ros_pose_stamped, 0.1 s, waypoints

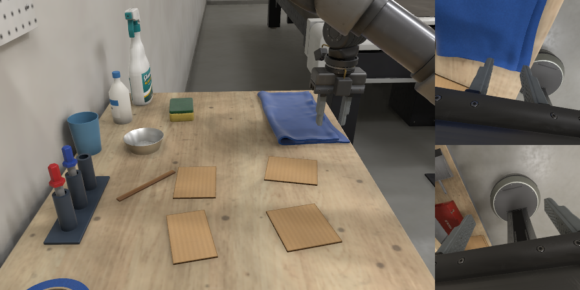R 379 1 183, 0 0 -100, 0 -100 0, 110. L 409 437 54, 2 4 -100, 7 -100 -4, 43. Camera -437 686 445, 88 2 -47, 1 -100 -2
right_pose: {position: {x: 0.3792, y: 0.0009, z: 0.1829}, orientation: {x: 1.000, y: 0.000, z: 0.000, w: 0.000}}
right_gripper: {position: 0.1100}
left_pose: {position: {x: 0.4086, y: 0.4374, z: 0.0535}, orientation: {x: -0.999, y: -0.035, z: -0.009, w: 0.018}}
left_gripper: {position: 0.0432}

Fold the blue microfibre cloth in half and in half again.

right_pose: {position: {x: 0.3796, y: 0.0010, z: 0.1833}, orientation: {x: 1.000, y: 0.001, z: 0.000, w: 0.000}}
left_pose: {position: {x: 0.4007, y: 0.4379, z: 0.0519}, orientation: {x: -0.999, y: -0.036, z: 0.000, w: 0.017}}
